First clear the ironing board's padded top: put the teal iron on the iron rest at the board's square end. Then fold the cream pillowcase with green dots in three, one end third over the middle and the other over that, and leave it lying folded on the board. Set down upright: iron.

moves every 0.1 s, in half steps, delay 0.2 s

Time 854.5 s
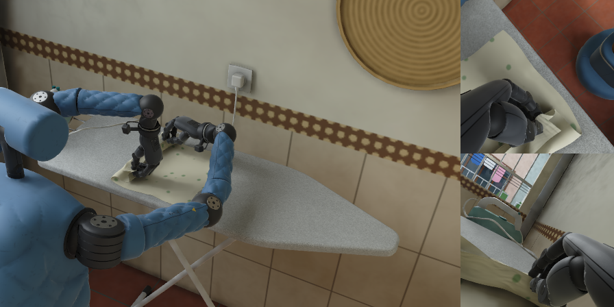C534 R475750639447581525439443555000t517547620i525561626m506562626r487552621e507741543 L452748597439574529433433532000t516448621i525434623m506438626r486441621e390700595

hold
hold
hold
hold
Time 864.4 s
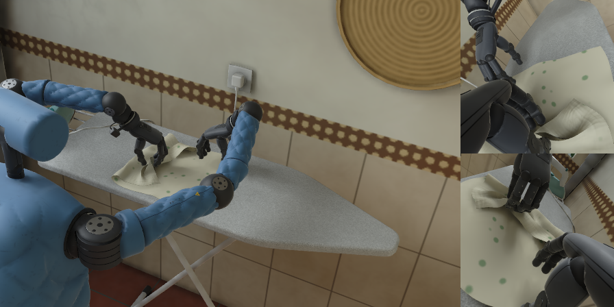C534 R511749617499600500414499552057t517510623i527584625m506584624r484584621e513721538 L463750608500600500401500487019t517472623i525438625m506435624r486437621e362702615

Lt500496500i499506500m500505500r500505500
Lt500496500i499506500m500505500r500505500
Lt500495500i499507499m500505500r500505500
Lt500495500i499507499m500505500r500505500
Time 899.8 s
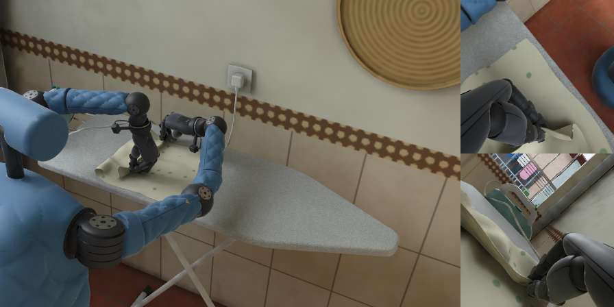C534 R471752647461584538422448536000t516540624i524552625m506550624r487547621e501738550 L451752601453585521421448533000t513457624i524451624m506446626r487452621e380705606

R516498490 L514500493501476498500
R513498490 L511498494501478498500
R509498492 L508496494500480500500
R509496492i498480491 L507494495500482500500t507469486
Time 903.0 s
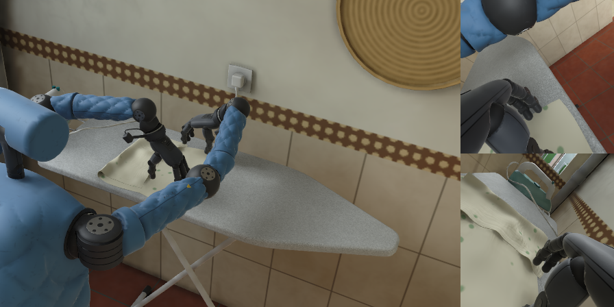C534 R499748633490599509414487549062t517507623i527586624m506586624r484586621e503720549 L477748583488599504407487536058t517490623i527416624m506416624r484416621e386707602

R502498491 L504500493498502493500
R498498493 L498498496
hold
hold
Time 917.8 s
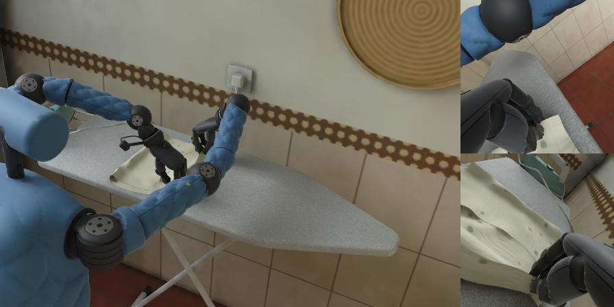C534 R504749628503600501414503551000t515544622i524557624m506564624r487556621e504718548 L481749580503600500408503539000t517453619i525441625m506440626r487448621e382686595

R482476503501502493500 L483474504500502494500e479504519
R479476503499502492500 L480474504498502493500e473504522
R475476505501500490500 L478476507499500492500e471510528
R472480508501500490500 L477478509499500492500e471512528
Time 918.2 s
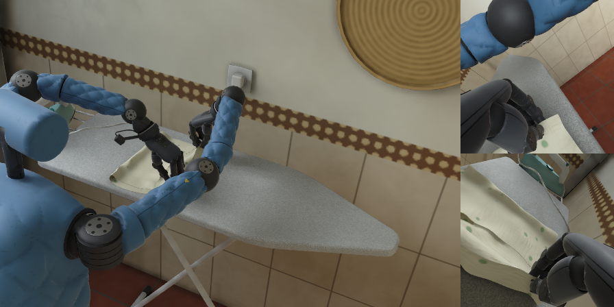C534 R502745629508600501414506551000t515544622i524557624m506564624r487556621e503716549 L478744581507600499408507539000t517454619i525441625m506440626r487448621e378685598

R474484509501500490500 L475482510499500492500t507467479e465512528
R472484508501500490500 L472484508498500490500e465512528
R469488508501500490500 L469488508498500490500e464512527
R468490509501502490500 L471488509499500492500i498529486m500519491r500501500
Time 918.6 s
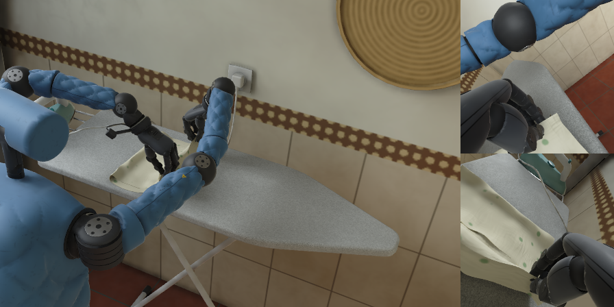C534 R497740631515599501415513551000t515545622i524557624m506564624r487556621e500712550 L474740583513599499409513539000t517453619i525441625m506440626r487448621e371685603

R468490509502502489500 L470490511499500492500
R468490509502500489500 L470490511499500489500t507467478
R468494509500500487500 L470494511499502489500t507466478i498529485
R468500509500502487500 L468500512499502492500m500519490r500502499
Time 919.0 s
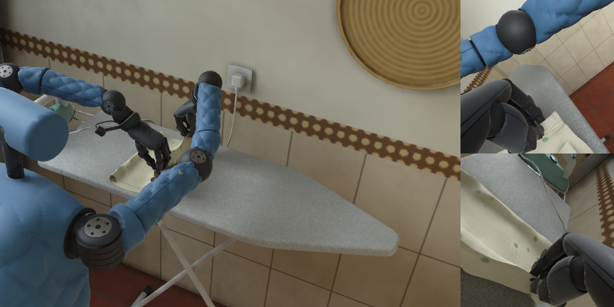C534 R491738634523597501417519552000t515545622i524557624m506564624r487556621e498711552 L468738585520598498410520539000t517453620i525441625m506440626r487448622e362686608

R469502508501502490500 L470502511499500492500
R482500503 L480502504500500494500m500520490
Li498530485r500501500
R500498497501500498500
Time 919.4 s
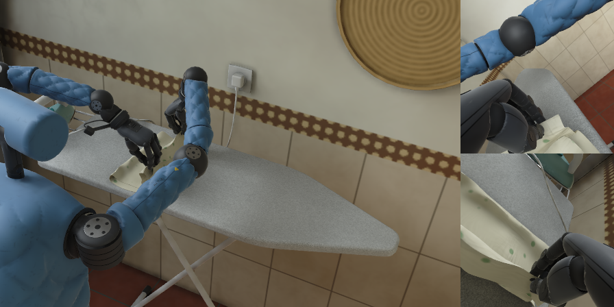C534 R485738636531595501419526553000t515545622i524557624m506564624r487556621e495710554 L462737588528596497412527540000t517453620i525441625m506439626r487449621e353688612

Lt507466477
hold
hold
hold
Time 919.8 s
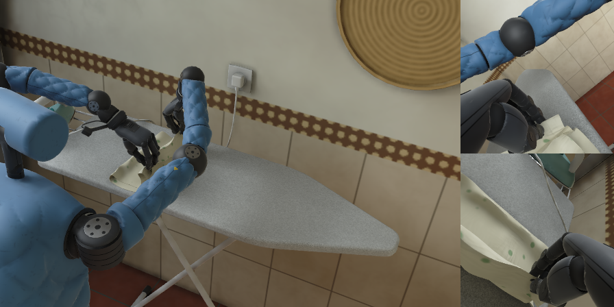C534 R485738637532595501420527553000t515545622i524557624m506564624r487556621e495710554 L462738588528596497412527540000t516453620i525441625m506440626r487449621e352688612

R500498497
R501498498 L500498497
hold
hold
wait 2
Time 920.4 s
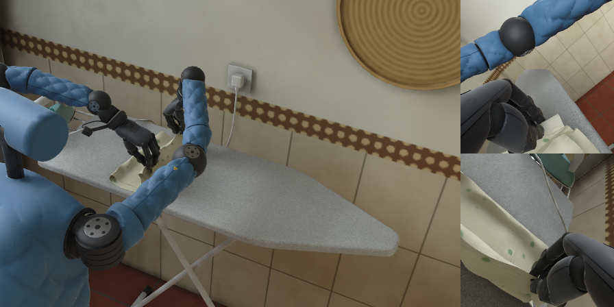C534 R485738637532595501420527553000t515545622i524557624m506564624r487556621e494710554 L462738588528596497412527540000t516453620i525441625m506440626r487449621e353688612

R497498497 L497496497
R489500501500500497500 L486500501501498498500
R476504506499502492500 L475504508504496498500
R469508508501502490500 L471506509505494497500e476486498
R472510508502500491500 L472508508505494497500e475482495
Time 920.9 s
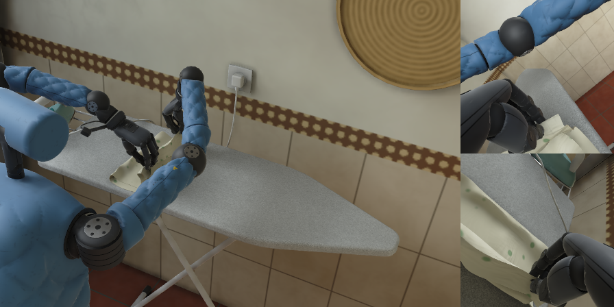C534 R484739637534594501420528553000t515545622i524557624m506564624r487556621e494709555 L460738589529596498412527539000t516453620i525441625m506440626r487449622e352688613

R476512506501500493500 L474512506505494497500
R476512506499502492500 L476514506505494497500
R476514506499502492500 L478514505504496498500
R479516506502502491500 L479516506504496498500
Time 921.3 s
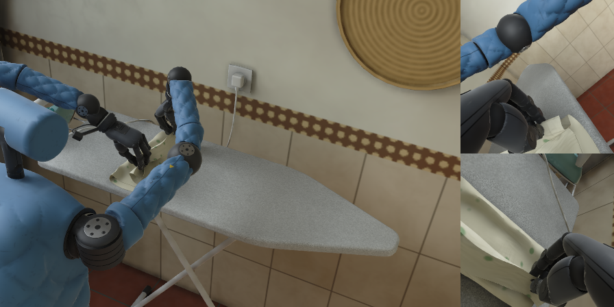C534 R479742640540592501423533554000t515545622i524557624m506564624r487556621e491710557 L455741592531595503411528536000t516453620i525441625m506440626r487449622e346683611

R482520506501502493500 L479520506504496498500
R482522506501500493500 L482524503504496498500
R482524506501500493500 L483528504504496498500
R485524503502500494500 L486528501504496498500r500502499
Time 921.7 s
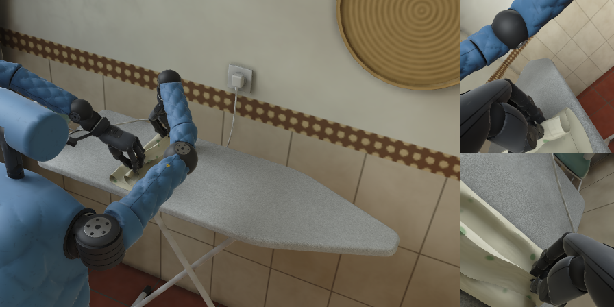C534 R474746642545589500425538555000t515545622i524557624m506565624r487556621e488711559 L451745593532594506410528534000t516453620i525441625m506440626r487449622e343680609

R490514499 L490516499
R497504497
hold
hold
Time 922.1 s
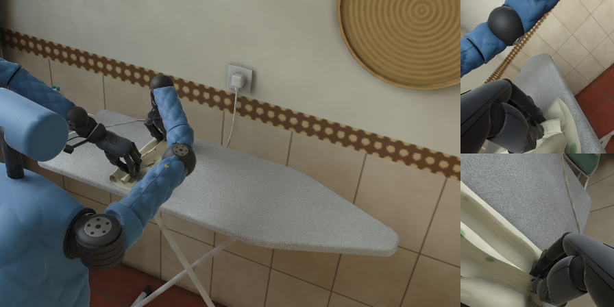C534 R472750643548588501427540555000t514545622i524557624m506565624r487556621e487713560 L448750594533594509410529533000t516453620i525441625m506440626r487449622e344675606

R500496497499500502500t510539474i498474486 Lt507466478r500501499
R498496499t507525485i499484492m500494497r500506501 L497498497499498502500t504480489i499518492m500511494r499494500
R497496500502500504500t503494499i501506499m500506500r499512501 L496498499497498503500t501509501i500496498m500494497r498481501
R496496499502500507500t502471503i502521501m500514501r498522500 L494498500499500504500t500531504i502481499m500485498r498479500
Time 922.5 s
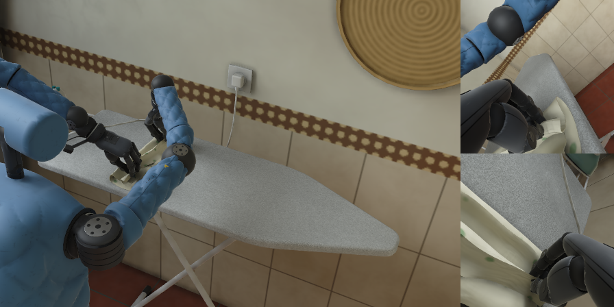C534 R472750643548588500426540555000t514545622i524557624m506565624r487556621e487714560 L448750595533594509410529533000t516453620i525441625m506439626r487448622e344675606

R494496498502498507500t503467503i502524501m500515501 L494498500502500504500t500536504i502479499m500482499r498480499
R493494499502498507500i502517501m500510501r499511499 L492496501502498504500t500526502m500486500r499489499
R492490501502498510500t500490500i501506500m500503500 L489494501500498506500t500510500i501494500m500494500r499494499
R486490504502498513500t500498500e490496505 L486492504502498507500t500502500i500499500
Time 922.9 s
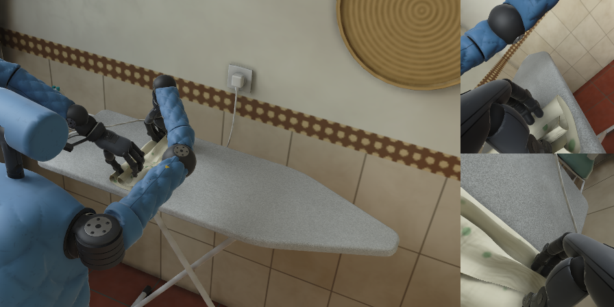C534 R471750643544590502424536555044t517518624i526578625m506579625r485578621e487714560 L447750595530595509409526532043t517482624i526422624m506423625r485424621e343677607

R482490506502498513500i500499500 L482490506503498508500
R479484506505498512500 L479488506503498508500t500499500r500499500
R476482506505496512500 L476484506503498508500e485502503
R475480508505496512500 L477480509504498511500e483496498
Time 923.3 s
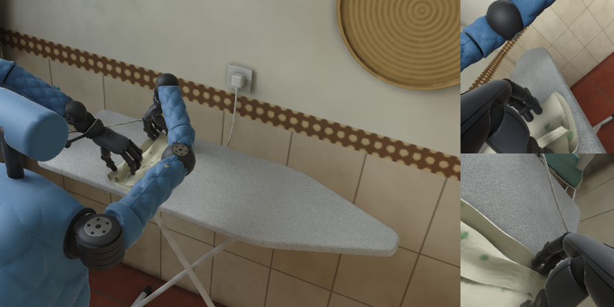C534 R468748645535593504421528554051t517513624i527580625m506580625r484580621e487713560 L444749597525596511407520531051t517487623i527419624m506420624r484420621e340676607

R475474508505498510500 L477474509502496510500e483496498
R476472506505498510500 L478472507502496507500
R479466503503498508500 L478466505503496505500
R483462498503500508500 L480462501502496507500
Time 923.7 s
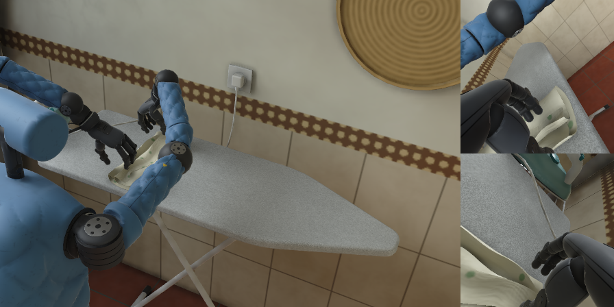C534 R462744647527596508418519553050t517513624i527580625m506580625r484580621e485713561 L439745599518598513405513529050t517487623i527419624m506420624r484420621e336674606

R485456495503500505500 L483456498
R488454492503498505500 L486456498502498504500
R490470494 L491470498
hold
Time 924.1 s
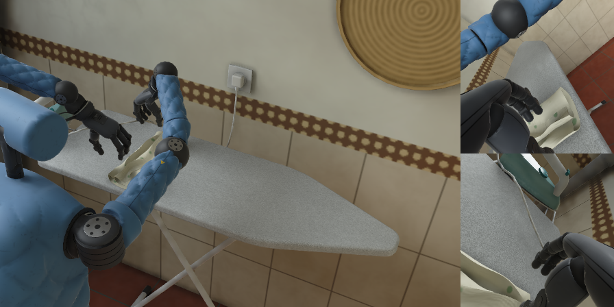C534 R459736648522597511416513553050t517513624i527580625m506580625r484580621e482710562 L434736600514598514404510527050t517487623i527419624m506420624r484420621e331672604

R500498497
hold
hold
L498498496
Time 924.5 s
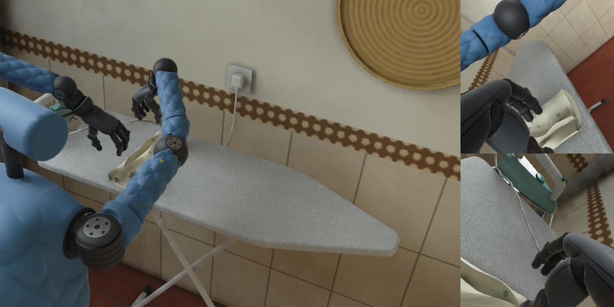C534 R458733648521597511416512553050t517513624i527580625m506580625r484580621e482708562 L434734600513598515404508527050t517487623i527419624m506420624r484420621e330671603

R502498491500502503500t500495500i501506500m500506500r499506500
R506500484501502508500t500492500i501508500m500508500r499508500
R511500475500504516500
R516502466499506523500
R519502463501506527500
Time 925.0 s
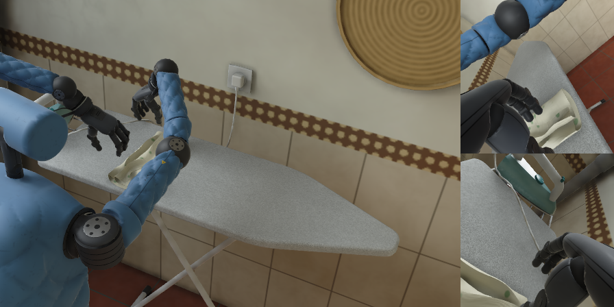C534 R458733646518598511416509553059t517509624i527585625m506585625r484585621e484709560 L433734600513598515404508527050t517487623i527419624m506420624r484420621e330671603

R520502462501506527500
R517502462499506526500
R514504462500506524500
R514508465502504523500
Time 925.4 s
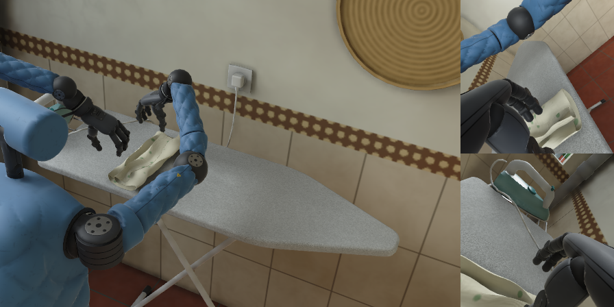C534 R461734639501599511418494557066t517505624i527588625m506588625r484588621e497717554 L434734600513598515404508527050t517487623i527419624m506420624r484420621e330671603

R515514471500504521500
R511520475498504517500e526532472
R510526477500504516500e524532476
R510524477500504516500e521532476
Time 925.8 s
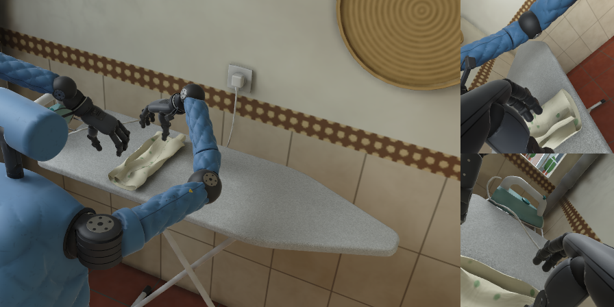C534 R464737632484598512423480560066t517505624i527588625m506588625r484588621e506725546 L434734600513598515404508527050t517487623i527419624m506420624r484420621e330671603

R510520479500502513500
R505512485501502508500
hold
hold
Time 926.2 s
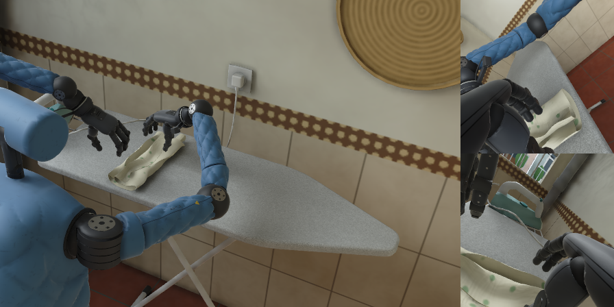C534 R466742628474596513427472562066t517505624i527588625m506588625r484588621e511732539 L434734600513598515404508527050t517487623i527419624m506420624r484420621e330671603

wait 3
R498498499
hold
R498498499
hold
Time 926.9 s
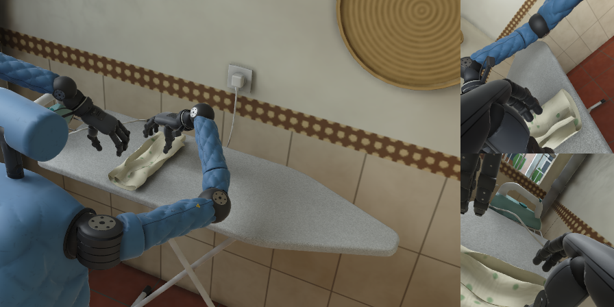C534 R466743627472595513428470563066t517505624i527588625m506588625r484588621e512733539 L434734600513598515404508527050t517487623i527419624m506420624r484420621e330671603

hold
L507500498500500506500t500506500i500495500m500494500r499494500
L517502496501502514500e541496498
L525506492500502521500
L528506492500504524500
L531508492499504526500
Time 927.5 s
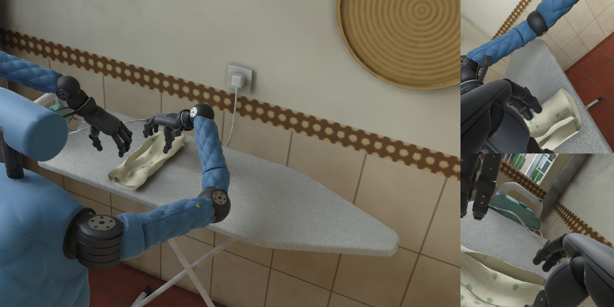C534 R466743627472595513428470563066t517505624i527588625m506588625r484588621e512733539 L435735600508599515404504527059t517491623i527416624m506415624r484415621e334671603

L531508492501504527500
L528512492501504527500e573526504
L524518494500502524500e567530505
L518530497500502521500
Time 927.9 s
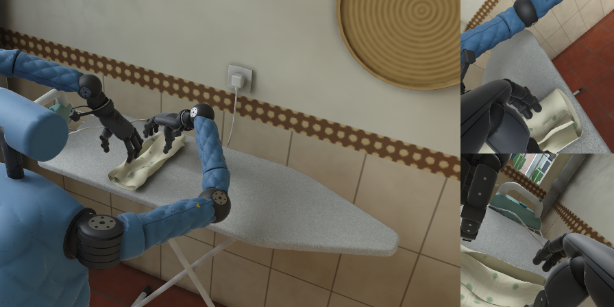C534 R466743627472595513428470563066t517505624i527588625m506588625r484588621e512733539 L441737598489598515406485530061t517492623i527415624m506414624r484414621e349671602

L513536498501502517500
L503536500501502511500
L495530503499502507500
L488524505
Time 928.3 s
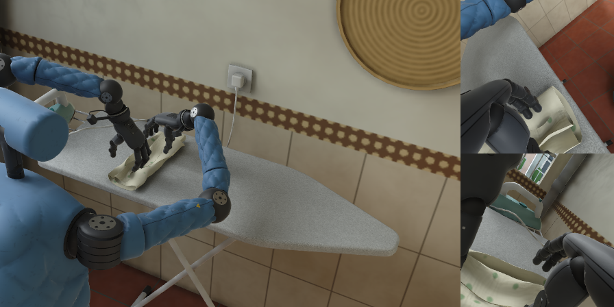C534 R467743627472595513428470563066t517505624i527588625m506588625r484588621e512733539 L446743598473595516410469532061t517492623i527415624m506414624r484414621e362677602

L481516507
L475506508e486500507
L474498509
L477490509
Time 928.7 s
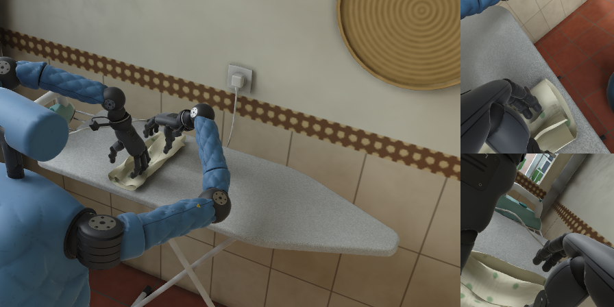C534 R467743627472595513428470563066t517505624i527588625m506588625r484588621e512733539 L444749599470594516412466533061t517492623i527415624m506414624r484414621e362679604

L479482509
L484478507
L489478504
L493484502
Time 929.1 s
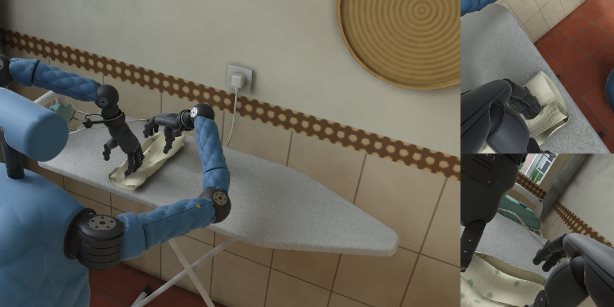C534 R467743627472595513428470563066t517505624i527588625m506588625r484588621e512733539 L439748601470594516412466532061t517492623i527415624m506414624r484414621e358678604

hold
hold
hold
hold
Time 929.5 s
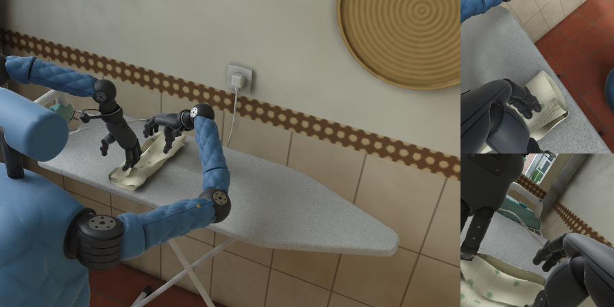C534 R466743627472595513428470563066t517505624i527588625m506588625r484588621e512733539 L438745602470594516412466532061t517492623i527415624m506414624r484414621e356677604

L498496499t500499500i500501500m500501500r500501500
L496482499501494498500
L493466499501488496500
R495496496500498500500 L489456498501484493500e475496505
R494496495 L480456499499482492500e466494505
R492496493503498500500 L462454501499478492500e447482497
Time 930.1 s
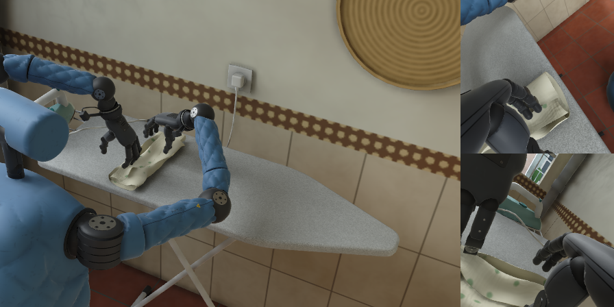C534 R467743627472595513428470563066t517505624i527588625m506588625r484588621e512733539 L437742602470594515410467528060t517491623i527415624m506415624r484415621e354675604

R490494487506496500500 L441448502499474489500e424472490
R481492473506496500500 L424450503500472487500e406478490
R470490461507496501500 L415458504500470487500e398498499
R464494453507494501500 L420470505498468487500e404520510
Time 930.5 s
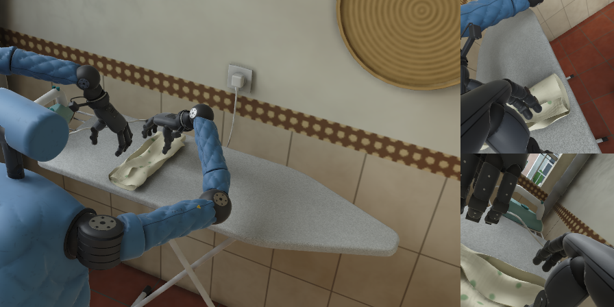C534 R465743626472595514426469560066t517505624i527588625m506588625r484588621e513734538 L430732602475596510404474513060t517491623i527415624m506415624r484415621e342671603

R459496449507494501500 L429478505498468487500e416530512
R458500448506494502500 L436486503499470489500e424536511
R462506449504494501500 L442488503499470489500e431540509
R466508457503496500500 L449490504499470489500e442536506
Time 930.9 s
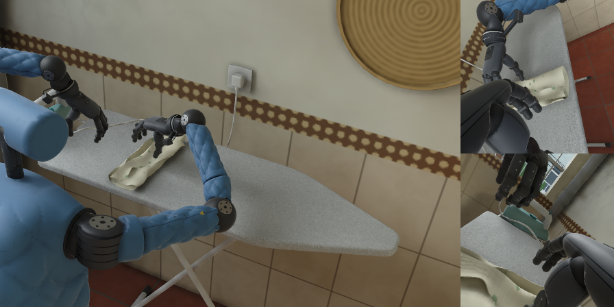C534 R458742617471594518424466556066t517505624i527588625m506588625r484588621e516736532 L413725604484599504402484490060t517491623i527415624m506415624r484415621e320673603

R469512465503496500500 L458492503499472489500e452530501
R474518478 L469492500499472489500e461520496
R478522489 L477494499501472490500e473516498
R481518497 L483494498501476490500e479516500
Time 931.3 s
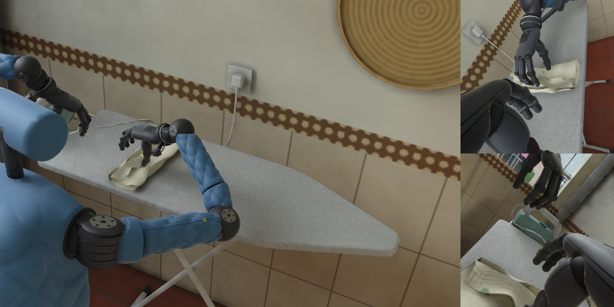C534 R450744608470593521423464552066t517505624i527588625m506588625r484588621e519738527 L402723605493600501405493468060t517491623i527415624m506415624r484415621e305680604

R482516500 L487496500501484493500e487514502
R482510503 L493498499500492497500
R482504506
R481500507
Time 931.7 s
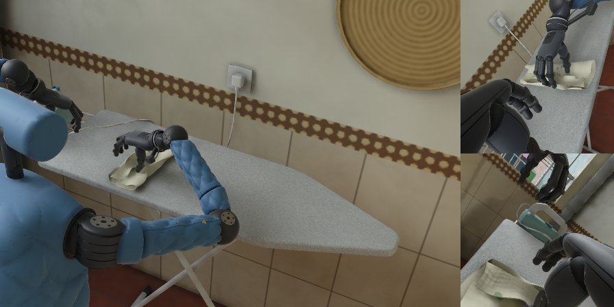C534 R446749607470593520422464552066t517505624i527588625m506588625r484588621e518741527 L399723605500600500412500452060t517491623i527415624m506415624r484415621e300683603

R478498507
R478496507
R481496507
R486496504
